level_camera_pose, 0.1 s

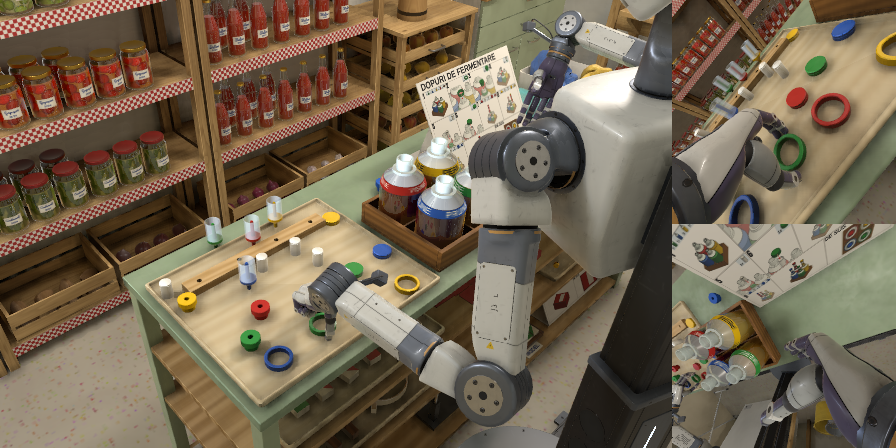R 489 693 1407, -48 33 -81, -1 92 39, 96, tips 15 -12 123, 21 106 124, 4 106 125, -13 107 122, -28 104 102. L -28 942 896, 0 100 0, 38 0 -93, 61, tips 15 -9 124, 24 -85 126, 7 -85 125, -10 -40 66, -21 -39 59. Base. Camera 963, 0 61 80, 100 0 0
R622673602452533419499592539096t500500500i500500500m500500500r500500500l500500500 L493736474500600500538500407061t500500500i500500500m500500500r500500500l500500500 B500500500

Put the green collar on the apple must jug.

L493736474500600500538500407053t500496500i500505500m500505500
